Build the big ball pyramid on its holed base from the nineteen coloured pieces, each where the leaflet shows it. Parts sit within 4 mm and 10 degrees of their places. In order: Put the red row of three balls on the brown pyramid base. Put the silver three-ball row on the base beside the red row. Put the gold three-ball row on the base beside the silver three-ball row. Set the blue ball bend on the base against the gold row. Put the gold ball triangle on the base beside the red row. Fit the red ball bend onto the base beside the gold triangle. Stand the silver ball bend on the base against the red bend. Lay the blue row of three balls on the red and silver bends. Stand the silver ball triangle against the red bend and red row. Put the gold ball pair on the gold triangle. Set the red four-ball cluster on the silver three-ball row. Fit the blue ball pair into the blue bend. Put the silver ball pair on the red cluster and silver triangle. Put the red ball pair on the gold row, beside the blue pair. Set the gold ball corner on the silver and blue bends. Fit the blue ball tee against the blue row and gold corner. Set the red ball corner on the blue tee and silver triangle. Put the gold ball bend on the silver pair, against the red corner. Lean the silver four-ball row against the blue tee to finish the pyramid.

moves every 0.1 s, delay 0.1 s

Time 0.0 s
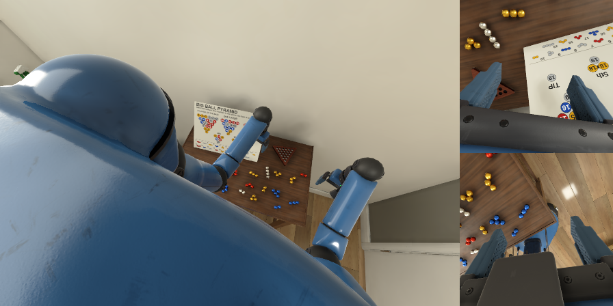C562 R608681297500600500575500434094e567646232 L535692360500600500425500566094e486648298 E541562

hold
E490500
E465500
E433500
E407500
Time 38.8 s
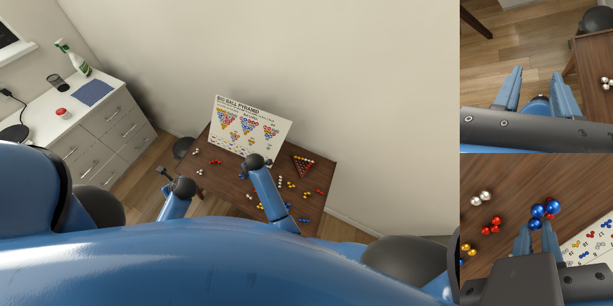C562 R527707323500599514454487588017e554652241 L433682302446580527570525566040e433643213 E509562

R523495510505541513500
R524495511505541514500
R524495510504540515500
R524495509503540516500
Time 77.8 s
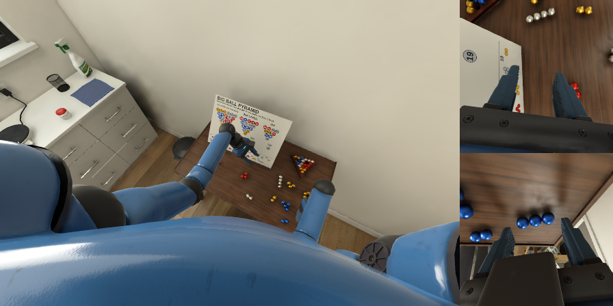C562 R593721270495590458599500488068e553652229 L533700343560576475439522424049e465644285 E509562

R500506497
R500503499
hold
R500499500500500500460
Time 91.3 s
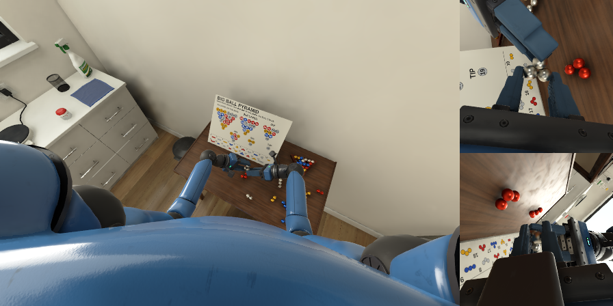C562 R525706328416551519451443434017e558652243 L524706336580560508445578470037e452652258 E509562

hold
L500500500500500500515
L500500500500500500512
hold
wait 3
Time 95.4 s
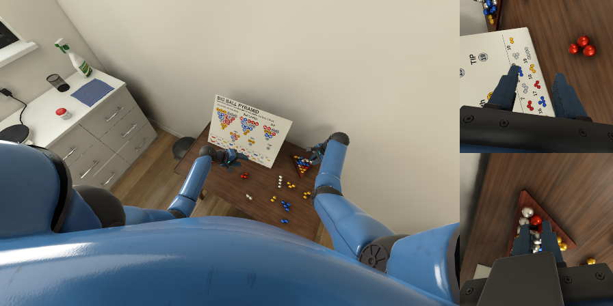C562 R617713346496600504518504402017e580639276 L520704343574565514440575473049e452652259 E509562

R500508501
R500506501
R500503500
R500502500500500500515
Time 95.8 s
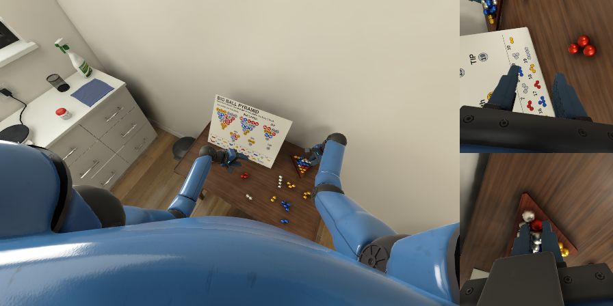C562 R617717347497600502521503402017e581638278 L520704343574565514440575473049e452652259 E509562

R500501500500500500506
hold
hold
hold
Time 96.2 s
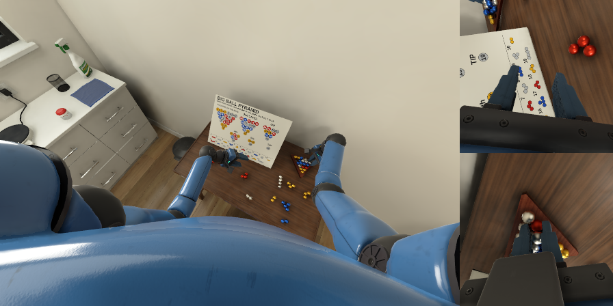C562 R617718347497600502521503402020e581637278 L520704343574565514440575473049e452652259 E509562

R500499500
hold
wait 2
R500492499
R499483497500500500506
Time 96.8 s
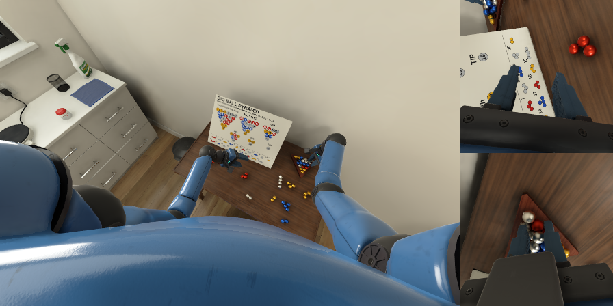C562 R617717347497600502521503402023e581638278 L520704343574565514440575473049e452652259 E509562

R491474489500498500500
R479469479499495500500
R465476469499493500500
R455487462498491501500
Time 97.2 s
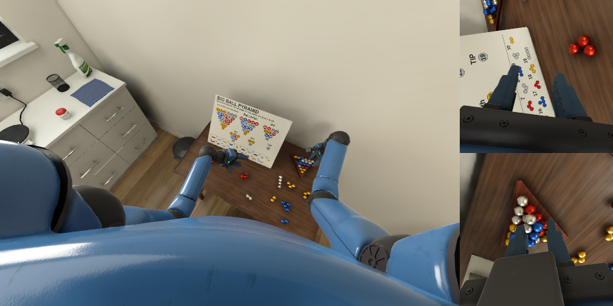C562 R611705340497600502525503403029e573645266 L520704343574565514440575473049e452652259 E509562

R451495459498491501500
R450499459498491501500
R451502459498490501500
R452504460498490501500
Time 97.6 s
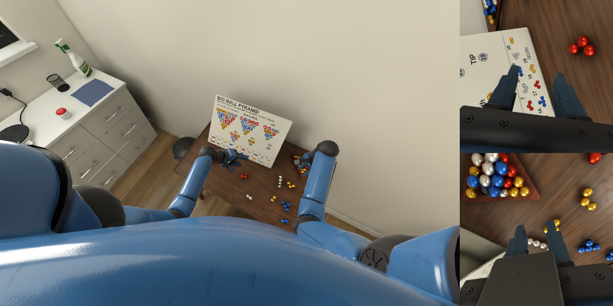C562 R592703325497600500537501407029e563651252 L520704343575565514440575473049e452652260 E509562

R451507460498490501500
R450510460498490501500
R453513462499491501500
R458516465499492501500
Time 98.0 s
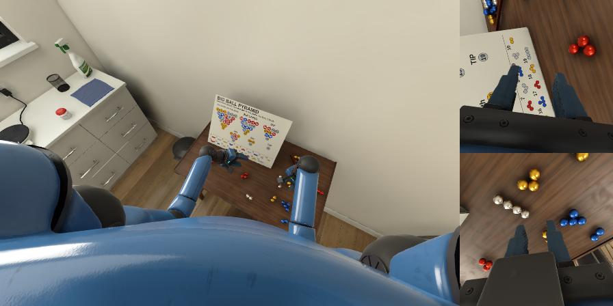C562 R571706307497600497550499414029e555653232 L520704343574565514440575473049e452652259 E509562

R468521472499494501500
R479524482499496501500
R489520491
R496513497500499501500
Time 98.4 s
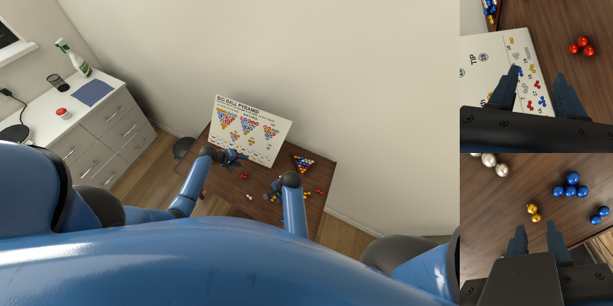C562 R557714296497600496558498419029e555651219 L520704343574565514440575473049e452652260 E509562

R499506499
hold
R499500499
hold
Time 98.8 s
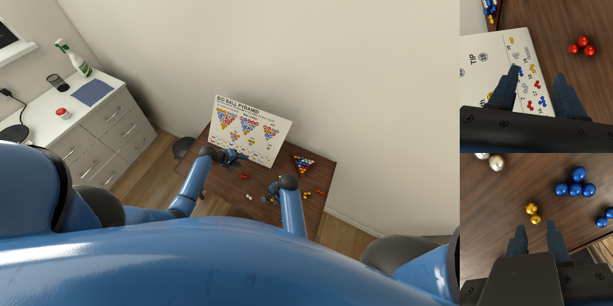C562 R556718295496600495559499419029e555651218 L520704343574565514440575473049e452652259 E509562

R500501500
R499506500500502500500
R498510499500503500500
R498513498
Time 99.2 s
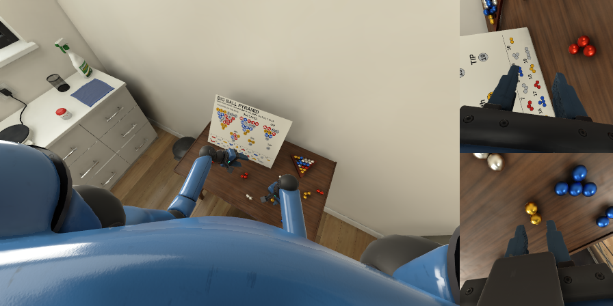C562 R555719295496600496558499418029e555651218 L520704343574565514440575473049e452652259 E509562

R499513499500501501500
R499509500
R499505499500500500500
R500502499
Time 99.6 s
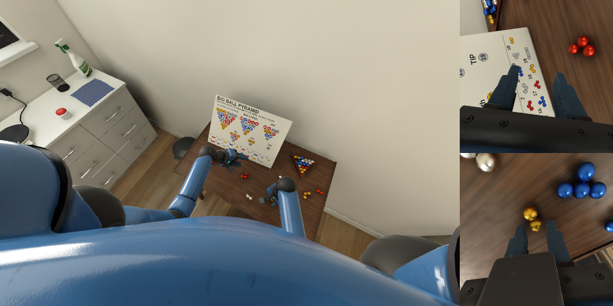C562 R555724294495600495556499417029e556651218 L520704343574565514440575473049e452652259 E509562

hold
R500500500
R500500500500500500470
hold
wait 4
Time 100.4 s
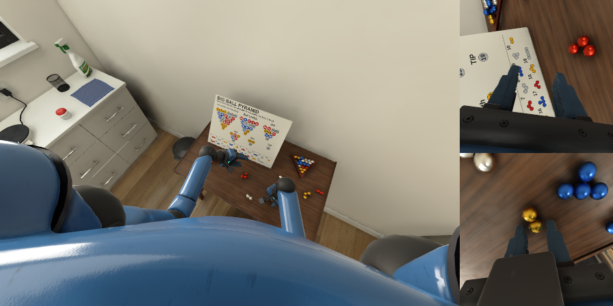C562 R555725294495600495556499417029e556651218 L520704343574565514440575473049e452652259 E509562

hold
hold
hold
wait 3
R500492500
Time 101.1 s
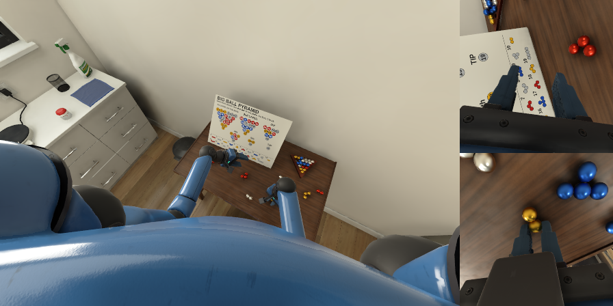C562 R555725294495600495556499417017e556651218 L520704343574565514440575473049e452652259 E509562

R501483501
R508473507
R518466515500501500500
R530469525500502500500
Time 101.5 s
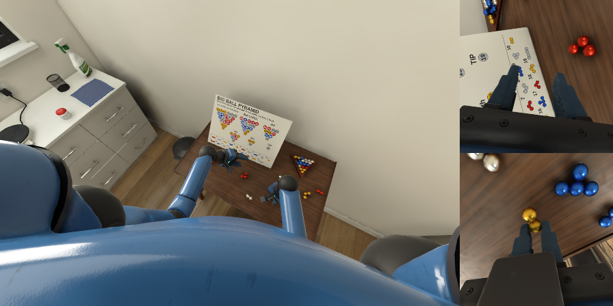C562 R556718295495600496556499417017e555651219 L520704343574565514440575473049e452652259 E509562

R539476534500502500500
R544482538501502501500
R545486540501502500500
R545491541501502500500
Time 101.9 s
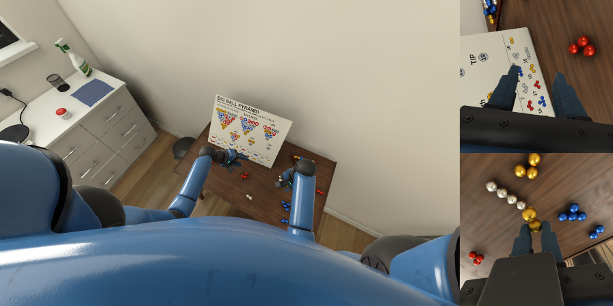C562 R572707309493600497554501416017e556653234 L520704343574565514440575473049e452652259 E509562

R544495542501503500500
R542500539501503500500
R539506535501502500500
R529515526
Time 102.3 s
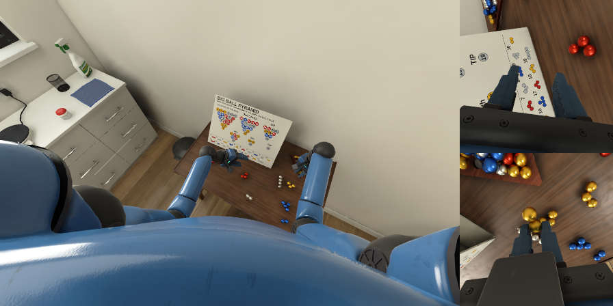C562 R592705327492600498551502414017e565650255 L520704343574565514440575473049e452652259 E509562

R519520517501501500500
R509518508
R502512502
R499506500
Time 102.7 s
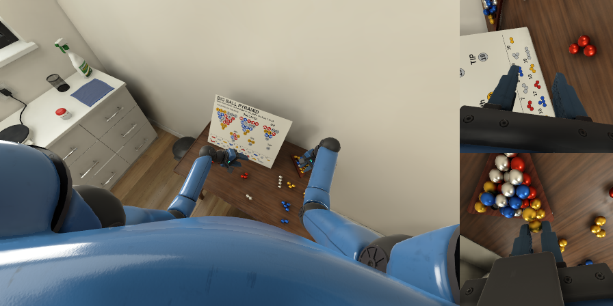C562 R601713335492600498549503413017e571646264 L520704343574565514440575473049e452652259 E509562

hold
hold
hold
R500505499
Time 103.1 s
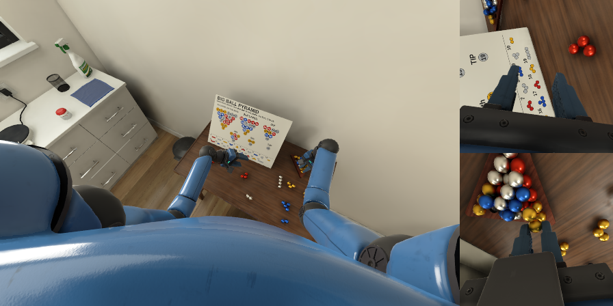C562 R601714335492600499549503413017e571646264 L520704343574565514440575473049e452652259 E509562

R500509499
R501508500
R501505501
R501503501
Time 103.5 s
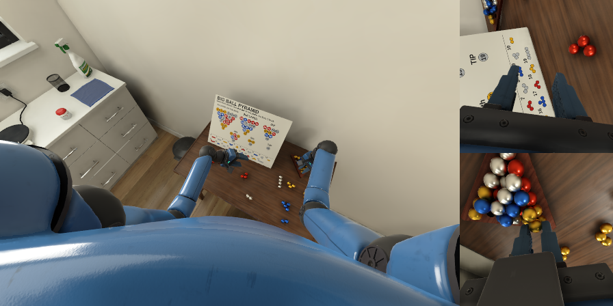C562 R601717335492600499549503413017e571646265 L520704343574565514440575473049e452652259 E509562

R501502501501500500514
R501501501501500500507
R500500500
hold
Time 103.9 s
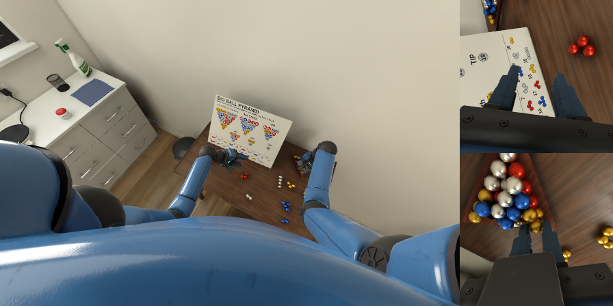C562 R602718335492600500549504413027e571646265 L520704343574565514440575473049e452652259 E509562

hold
hold
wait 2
R500491500 L496500501500500503520
R501481499 L490500503499499506500
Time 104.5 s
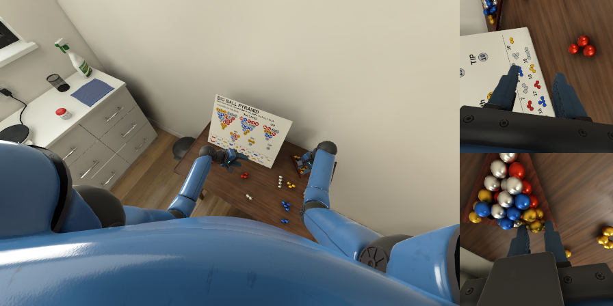C562 R601718335492600500549504413024e571646265 L520704343574565514440575473049e452652259 E509562

R501472492503502501500 L482500505498499510500
R500469482506504502500 L474501507497500514500
R498480469510507504500 L467500509496500518500
R497494461512509506500 L463500510495500521500
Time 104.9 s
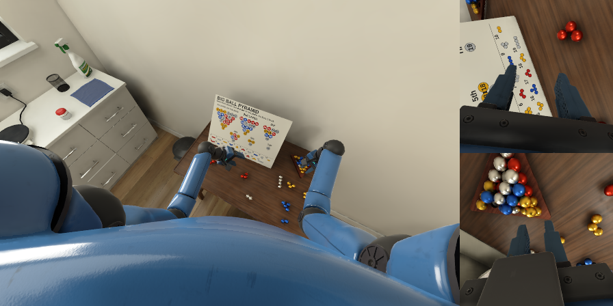C563 R602705330490599507545511411024e567650253 L511705346561578512427562470068e453652262 E509562

R497501464512508507500 L462501510496500522500
R498502472510507506500 L462502509496500522500
R499502482506505504500 L461504510495499522500
R499502490503503502500 L462505511495499522500
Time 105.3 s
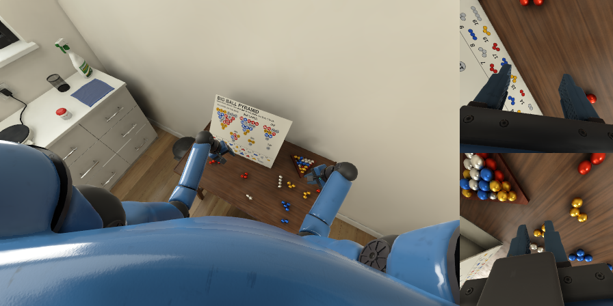C562 R601705317483596523534528410024e561652241 L496705350536593507413537467069e454651268 E509562

R499502495 L465509509496500520500
L469514507497500517500
L477519505498500513500
L487522504499500508500
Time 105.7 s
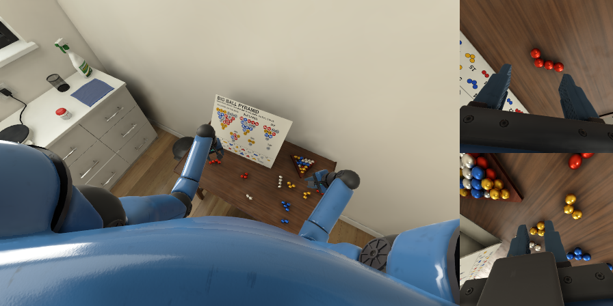C562 R600706314482595527531531410024e559653237 L480710353508600502407508465069e456649275 E509562

L494518502499500504500
L498511501
L500505501
L500501500
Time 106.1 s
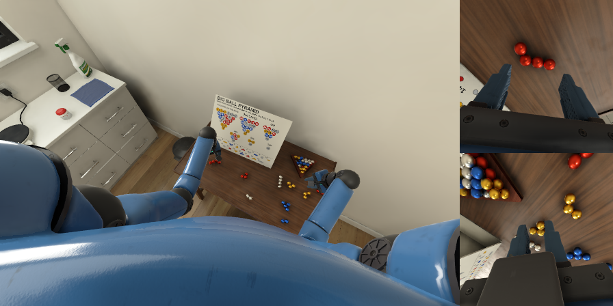C562 R600706314482595526531531410024e559653238 L476717355500600500406500465069e456648278 E509562

hold
hold
hold
L501506500
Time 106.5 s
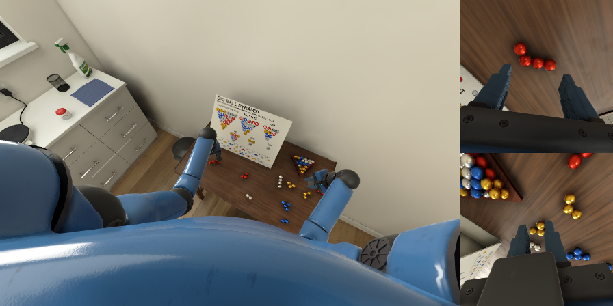C562 R600706314482595526531531410024e559653238 L476718355500600500406500465069e456648278 E509562

L501513500
L500515500
L500513500
L500510500
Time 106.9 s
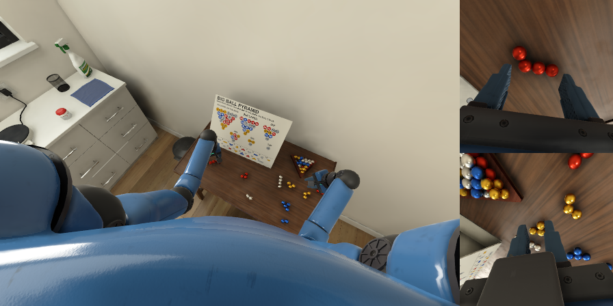C562 R600706314482595526531531410024e559653238 L477723355500600500406500465069e457648279 E509562

L500506500
hold
L500500500
L500500500500500500460
L500500500500500500460
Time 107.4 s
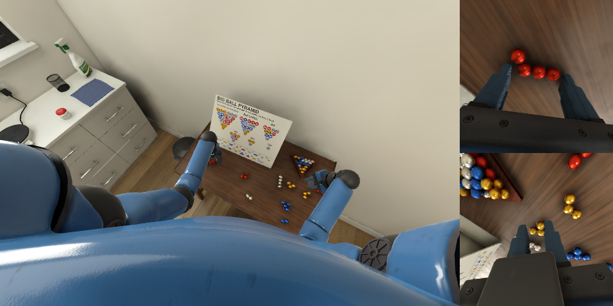C562 R600706314482595526531531410024e559653238 L477725355500600500406500465069e457648279 E509562

L500500500500500500460
L500500500500500500460
L500500499500500500490
L500500499500500500490
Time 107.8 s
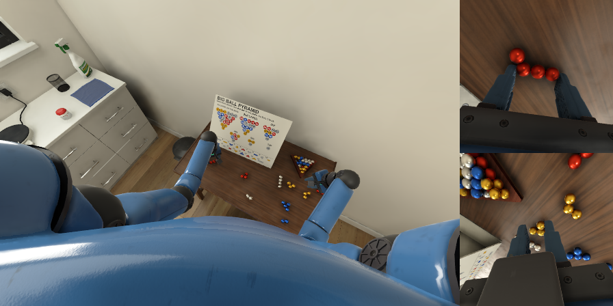C562 R600706314482595526531531410024e559653238 L477726355500600500406500465056e457648279 E509562

L500500500500500500490
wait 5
R497499502501501503506 L500493500
R493498504502502507500 L502485499
R487497508503504513500 L511475497500496497500
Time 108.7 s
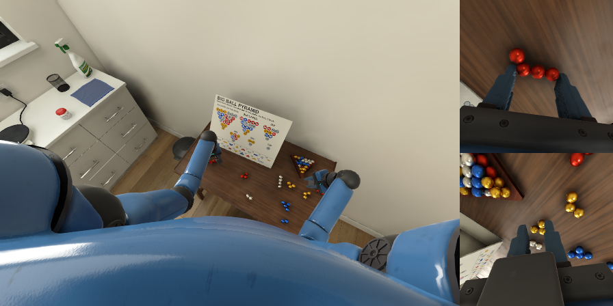C562 R599706314478593528528534410024e559653238 L477722355500600500406500465056e457648278 E509562

R481496512504505519500 L522469494500493494500
R477495513504506523500 L535474491499489491500
R475494514504507526500 L546485489498486488500
R474493516504507527500 L552492487497485486500
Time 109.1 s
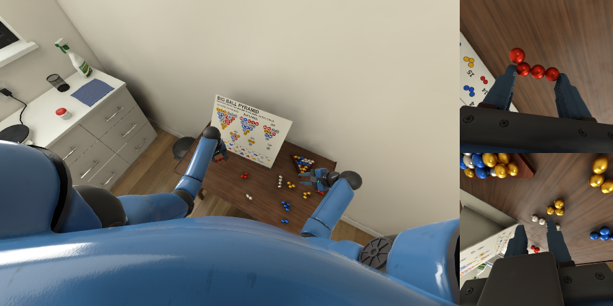C562 R589704321451579537506545411030e562652241 L492712351513599501414512450056e458649275 E509562

R473493516503506527500 L554495485496485485500
R472493517502505527500 L554496485496485485500
R470493517502504526500 L553496486495485486500
R470496518502503524500 L554497487494485485500
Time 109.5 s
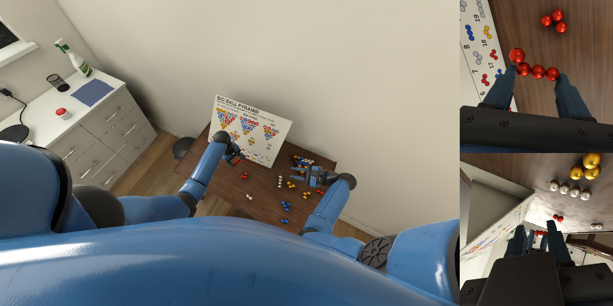C562 R578701327430556543483545413030e565652244 L512710345531595500430523433056e459649273 E509562

R470499518501502520500 L553497487493485485500
R472503517500502514500 L550497487493486486500
R475505514500501508500 L546496489493488487500
R482504509500500504500 L538498490494490489500
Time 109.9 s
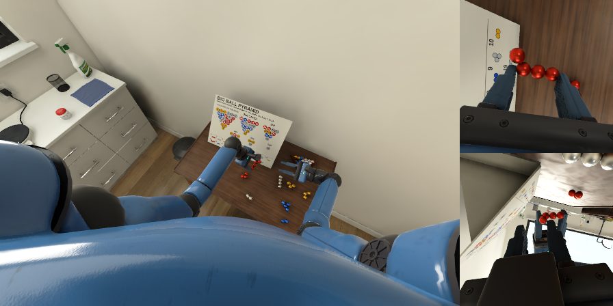C562 R565701335419535546468539414030e567651249 L535709339550586499451527417056e463649272 E509562

R489503505 L530499492495492492500
R495502502 L520500495497495494500
L512500497498497496500
R500500500
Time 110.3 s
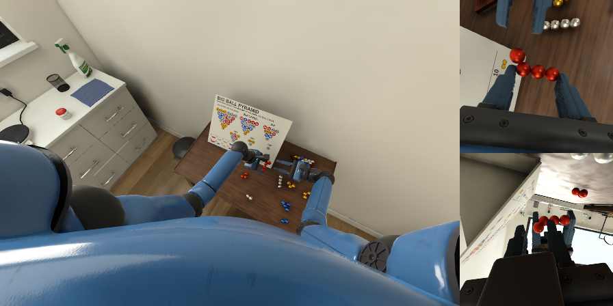C562 R561702337418533546468539414030e567651250 L547709336560580499463526411056e465648273 E509562

L501499500
hold
hold
R495502502500501502500
R489504505499501503500
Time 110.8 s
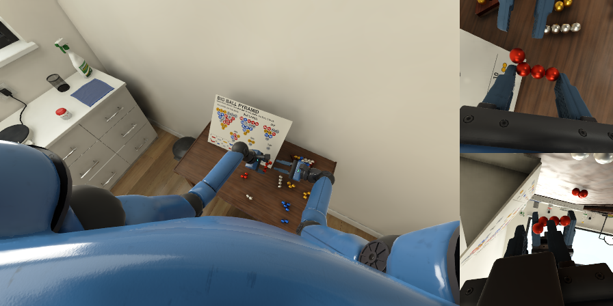C562 R560703338418533546467538414030e567651251 L548709336560580499464526410056e466648273 E509562

R487504506499500503500
R489504506
R492503505
R495502503
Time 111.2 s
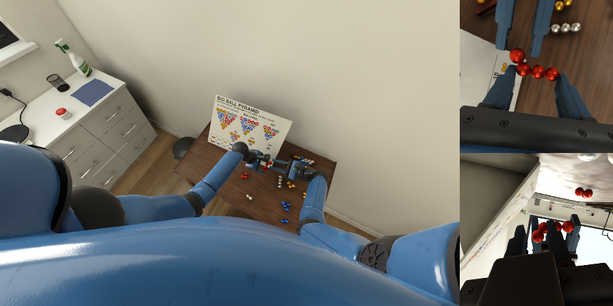C562 R556705340417531546466537414030e567650252 L548709336560580499464526410056e466648273 E509562

hold
hold
R500499500500500500470
R499500500
hold
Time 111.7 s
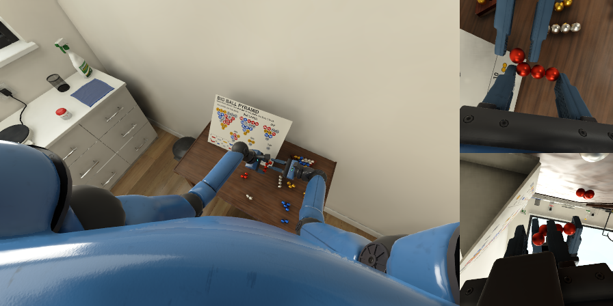C562 R555705341417531546466537414030e567650253 L548709336560580499464526410056e466648273 E509562

hold
hold
hold
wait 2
L500500500500500500514
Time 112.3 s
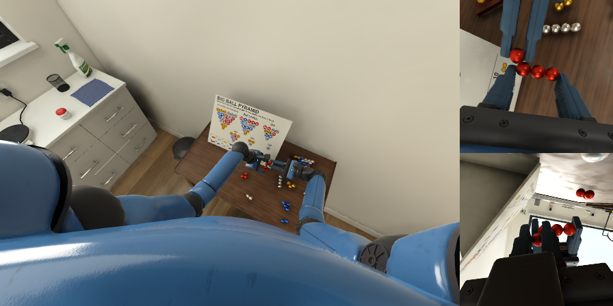C562 R555705341417531546466537414018e567650253 L548709336560580499464526410056e466648273 E509562

L500500500500500500512
hold
hold
R500499499
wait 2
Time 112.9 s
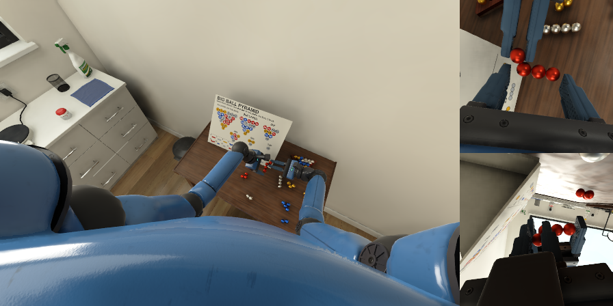C562 R555705340417531546466537414018e567650253 L548709336560580499464526410068e466648273 E509562

hold
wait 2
L495493499
L488486499
L476477501
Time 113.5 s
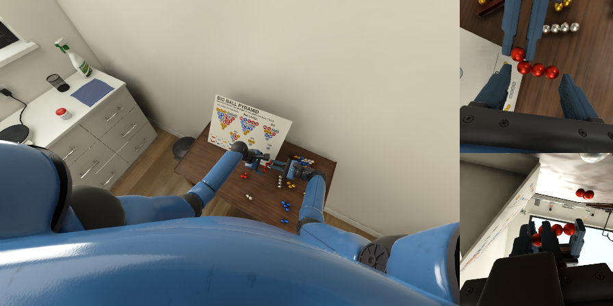C562 R555705340417531546466537414018e567650252 L545706336560580499464526410068e464649271 E509562

R500499500 L465472503501500502500
R503497501502499496500 L453477506504499504500
R507494503503498492500 L445488508505498506500
R514492504506496485500 L443498508506498508500
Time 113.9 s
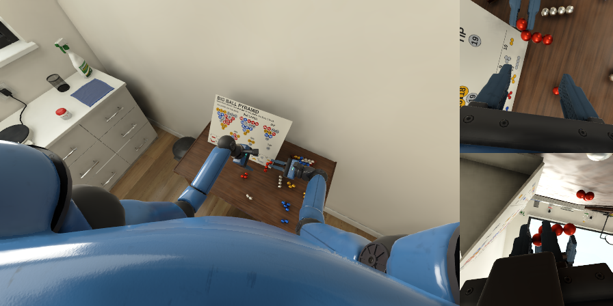C562 R557704341418535546469541414018e567650252 L525697339556583504464528411068e457651265 E509562

R521491506508493478500 L447505509506498508500
R527492508509490474500 L455508508505498507500
R529493509510487472500 L464507506504498506500
R530494509509485471500 L475505505503499505500
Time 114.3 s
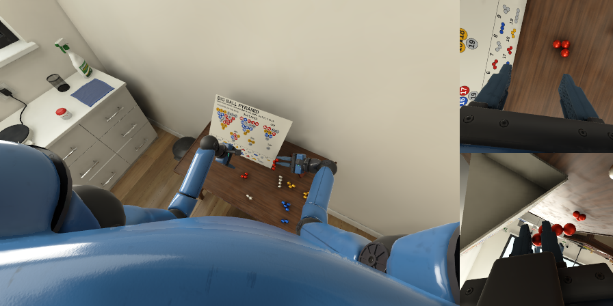C562 R566701344428555542496557418018e567650253 L507699342548587512464532412068e453652260 E509562

R531495509508484471500 L485503502502499503500
R532496509507482471500 L493501501
R532496509505481472500
R532497509504480473500
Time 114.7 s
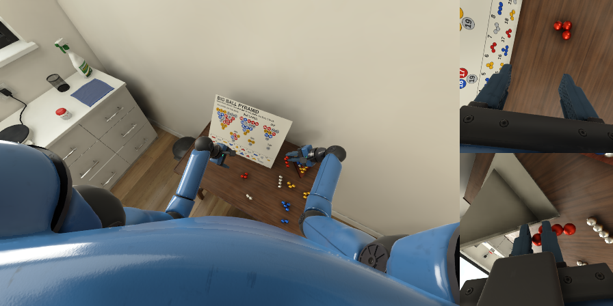C562 R580699348448579533543557430018e570648258 L501700343545588514464533413068e452652258 E509562

R532498508502478473500
R533499508500477474500
R533501509498477475500
R531507508497477477500
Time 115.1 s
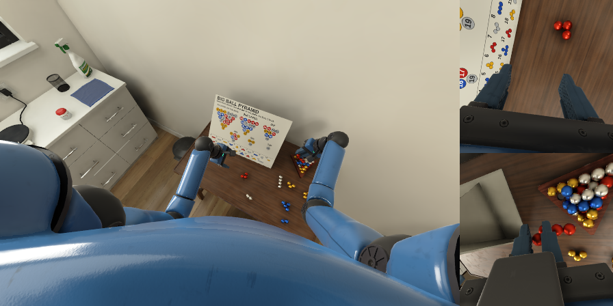C562 R597699352478595520586529457018e573644269 L501700343545588514464533413068e452652258 E509562

R527512507496479479500
R521517504496484484500
R514521502497489490500
R507518501498494495500
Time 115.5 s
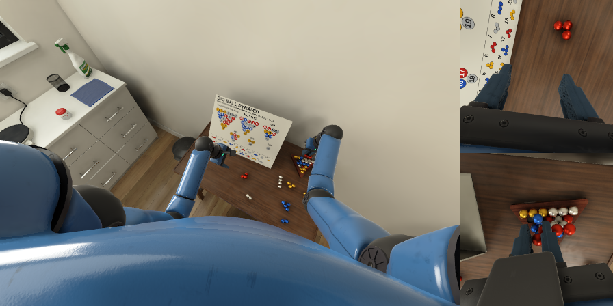C562 R607706354498599511598504481018e575641275 L501700343545588514464533413068e452652258 E509562

R502512500
R500506500500500499500
hold
hold
